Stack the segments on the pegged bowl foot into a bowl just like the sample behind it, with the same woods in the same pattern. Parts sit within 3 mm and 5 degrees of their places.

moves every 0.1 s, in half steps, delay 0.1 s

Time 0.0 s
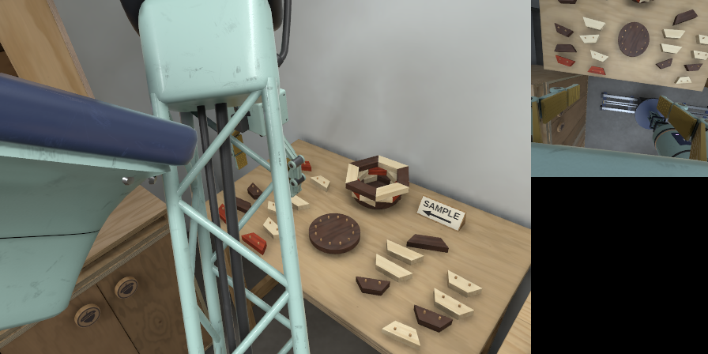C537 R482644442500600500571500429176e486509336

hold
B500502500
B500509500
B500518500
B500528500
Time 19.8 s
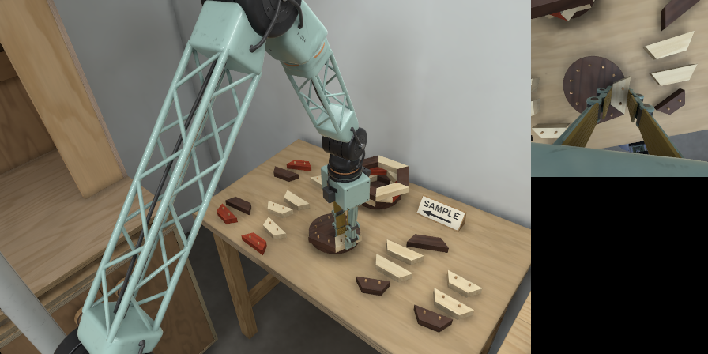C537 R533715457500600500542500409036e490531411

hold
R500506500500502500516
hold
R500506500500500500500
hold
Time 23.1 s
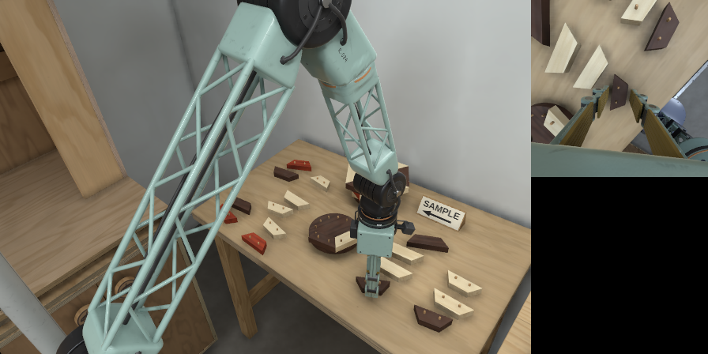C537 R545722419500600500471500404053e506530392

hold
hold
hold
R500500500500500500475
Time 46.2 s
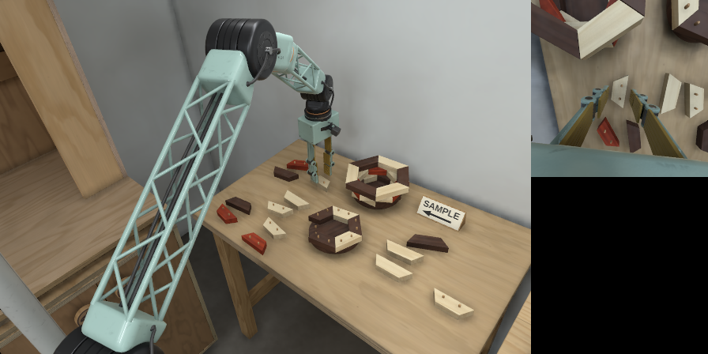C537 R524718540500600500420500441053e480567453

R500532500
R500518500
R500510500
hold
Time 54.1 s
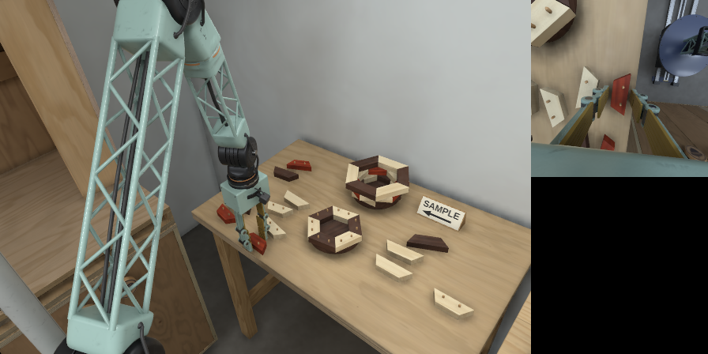C537 R463723471500600500426500433053e450528431

hold
hold
hold
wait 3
R500466500
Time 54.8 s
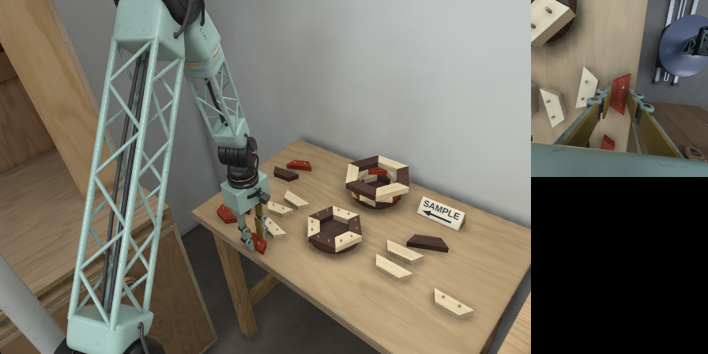C537 R463723471500600500426500433036e450528431

R506432498500498500500
R538412487500488500500
R579418479500476500500
R605430470497466503500
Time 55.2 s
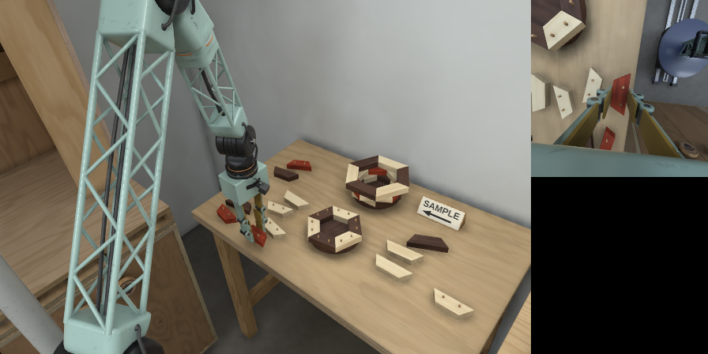C537 R468710469500600501430501428036e451518418

R614442465497460500500
R623468466497456497500
R629484461496454495500
R632502461499452496500
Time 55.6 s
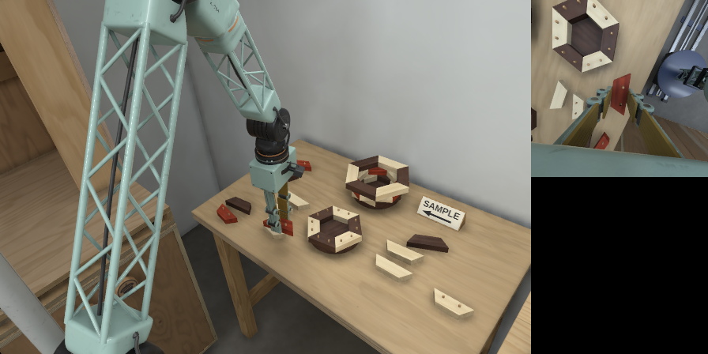C537 R491699462498600501455500411036e463515407

R629510461499454496500
R615514467498458494500
R595518471498466494500
R569520480498478494500
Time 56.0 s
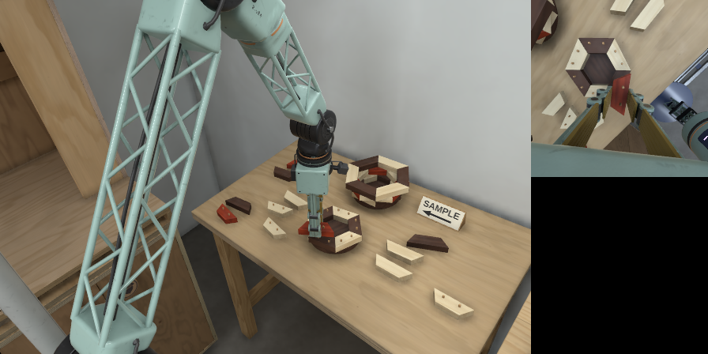C537 R516701455498600501485500401036e478519403

R544520487499488496500
R521514493
hold
hold
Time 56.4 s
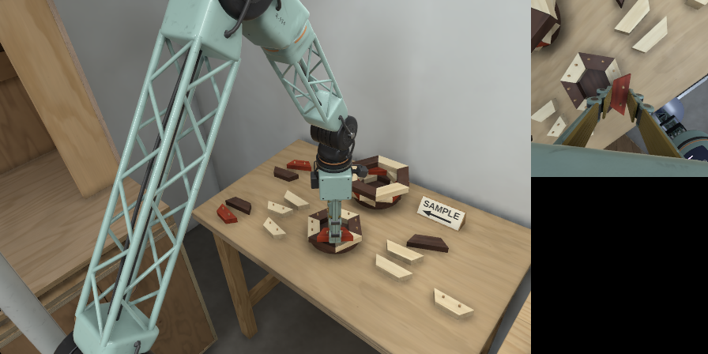C537 R524704453499600500492500400036e482522404

hold
R500510500
R498518501
R498522501
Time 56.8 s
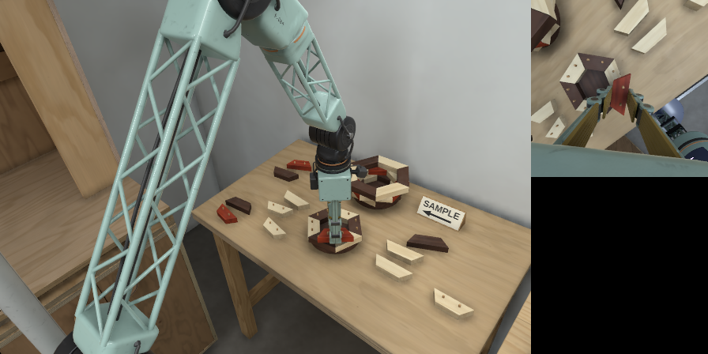C537 R524706452500600500492500400036e482522405

R500518500
R500516500
R500516500
R500510500
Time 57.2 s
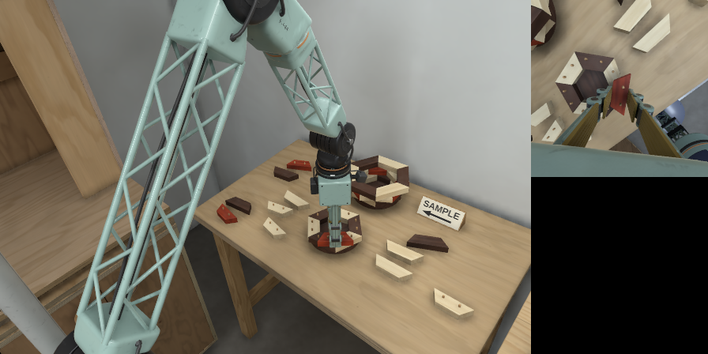C537 R524710453499600500492500400036e484525407

hold
hold
R500504500502502499516
hold
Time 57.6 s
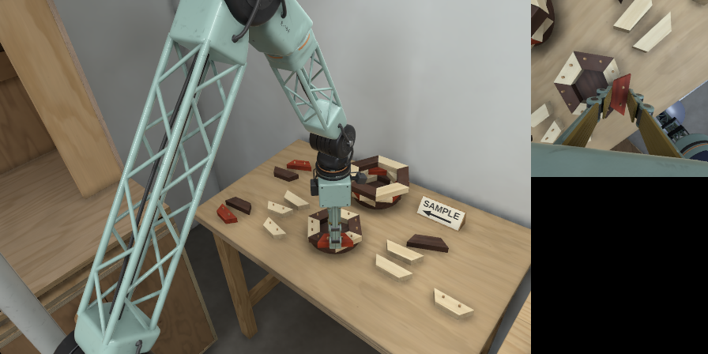C537 R524710453500600500492500400037e484525407

R500504500500500500500
R500500500
hold
hold
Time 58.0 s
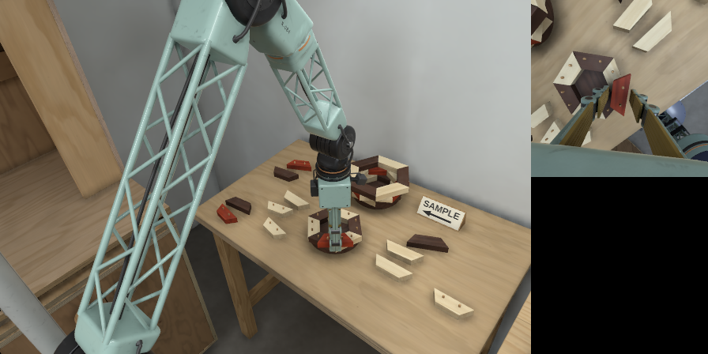C537 R524710453500600500492500400053e484525407

R500484500
R500454500
R519436485500506500500
R551444458500514500500
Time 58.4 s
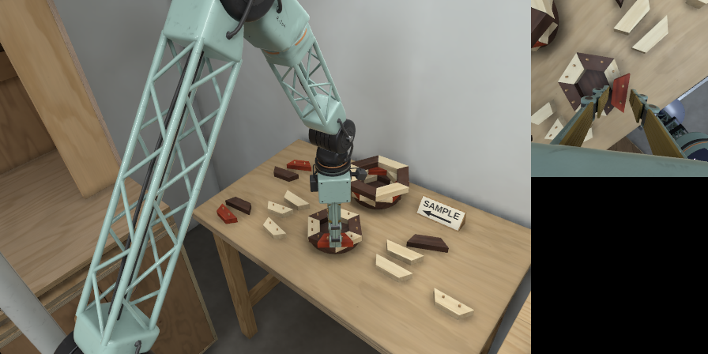C537 R525702452500600500491500400053e481520402

R581464435500522500500
R595476427498528501500
R595488424498530501500
R595504424497530500500
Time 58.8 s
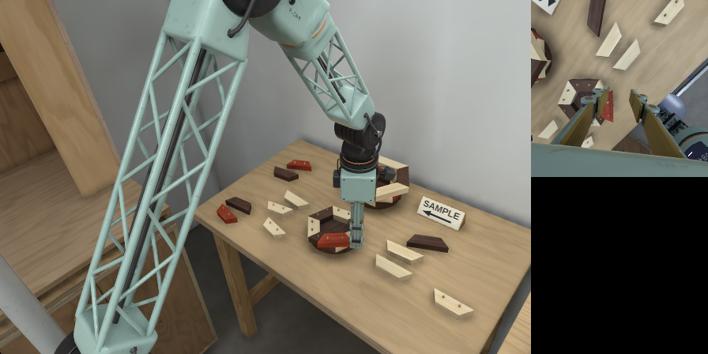C537 R543697438499600501473501404053e489518390

R594516422497532497500
R594524425497532497500
R594528425497530497500
R592534426497530497500
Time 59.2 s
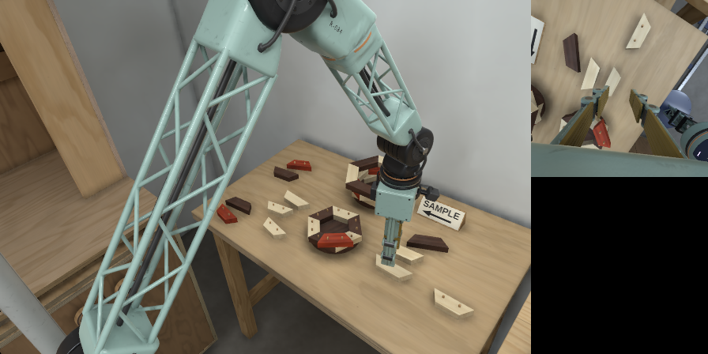C537 R562701422498600501452500412053e502523382

R592536426497530497500
R592540426497530497500
R586540431496528495500
R572540443496524495500
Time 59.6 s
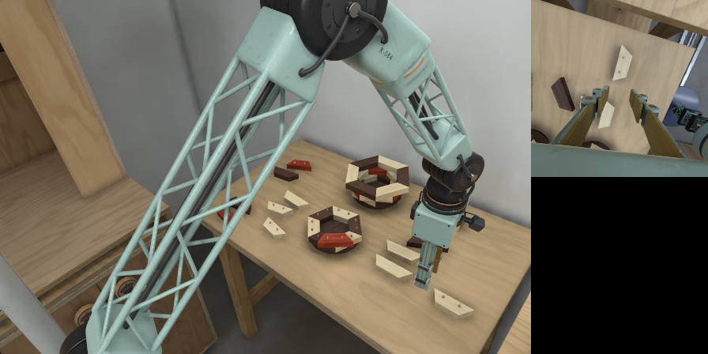C537 R581708407498600501434499424053e516531375

R554536455499518496500
R539530468
R520520481
R509510495496500495500
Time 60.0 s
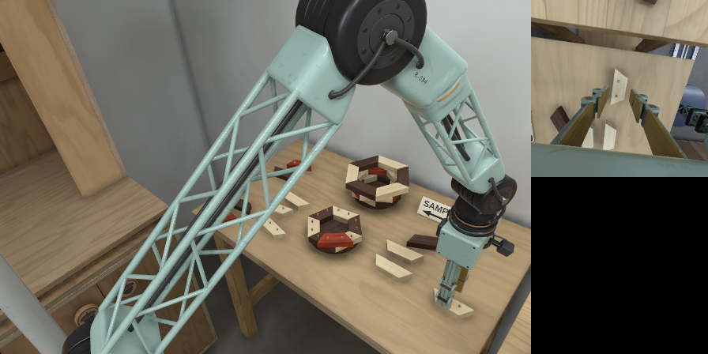C537 R590714400498600501429500430053e524536372

hold
R498500501
hold
hold
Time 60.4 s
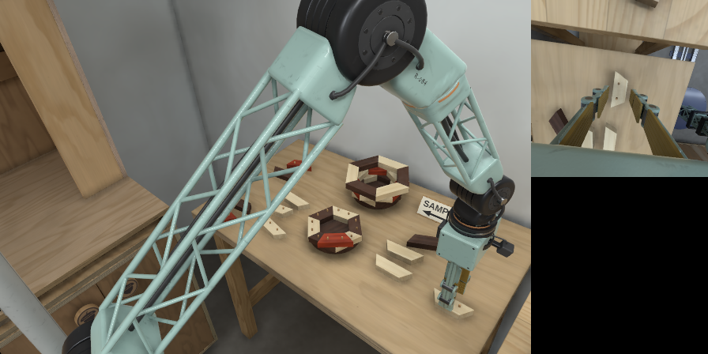C537 R590714400500600500429500430053e523536373

R500520500
R500540497
R502546499
R500532500
